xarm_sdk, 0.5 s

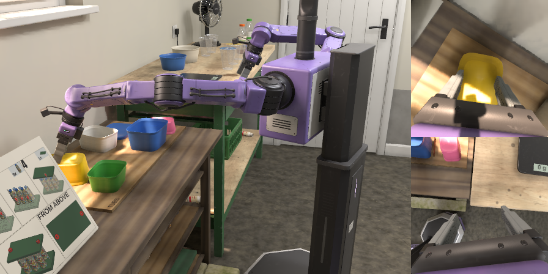R 436 -249 982, 41 9 -91, 54 -83 16, 94. L 663 566 842, 31 26 -91, 65 -76 0, 70. Base. Camera -513 1414 1411, 53 -77 -35, -83 -56 -1
right.set_servo_cartesian([436.1, -249.2, 982.2, 169.7, -22.9, 37.1])
right.set_gripper_position(850)
left.set_servo_cartesian([663.4, 565.7, 842.5, 180.0, -24.2, 40.4])
left.set_gripper_position(630)
base.move(0.0, 0.0, 0.0)

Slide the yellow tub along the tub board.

right.set_servo_cartesian([437.3, -248.6, 982.0, 169.7, -22.8, 37.1])
left.set_servo_cartesian([677.0, 510.9, 839.5, 179.8, -24.2, 46.3])
left.set_gripper_position(631)
base.move(0.1, 0.0, 0.0)
